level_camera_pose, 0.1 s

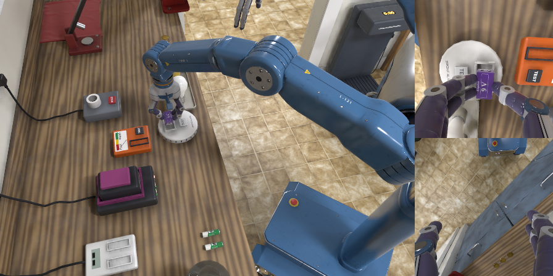R 154 646 1016, 0 100 0, -53 0 -85, 126, tips 0 -75 146, 12 74 147, -12 74 147. L -123 784 659, 0 100 0, -97 0 -23, 21, tips 0 20 145, 12 -17 147, -12 -18 146. Camera 1760, 0 81 59, 100 -1 0
R538662504500600500447500415126t500500500i500500500m500500500 L469696415500600500403500477021t500500500i500500500m500500500

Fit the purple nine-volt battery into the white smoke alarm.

L470698415500600500403500476006t500488495i500511496m500511496
